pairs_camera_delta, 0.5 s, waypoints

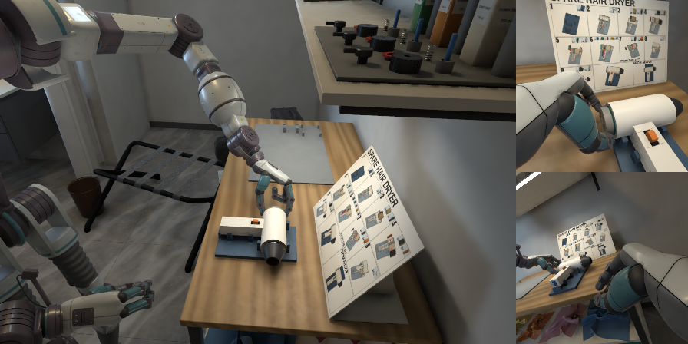R -283 279 765, 39 -1 92, 92 -2 -39, 6, tips 22 45 153, 30 71 155, 6 71 154. L 55 125 1022, -4 100 0, -100 -4 5, 33, tips 22 -20 153, 22 -93 154, 9 -55 80. Base. Camera 728, 2 -83 -56

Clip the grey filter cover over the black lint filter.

R: position x=+0 y=+0 z=+0 rotation rx=+0.0 ry=+0.0 rz=-0.1 grip=+1 thumb thumb_x=+0 thumb_y=+1 thumb_z=-1 index index_x=+0 index_y=+0 index_z=+0 middle middle_x=+0 middle_y=+0 middle_z=+0 | L: position x=+0 y=+8 z=-12 grip=-15 thumb thumb_x=+2 thumb_y=-25 thumb_z=-4 index index_x=+3 index_y=+24 index_z=-5 middle middle_x=+0 middle_y=+1 middle_z=+0 | base forward=+0 left=+0 turn_left=+0.0
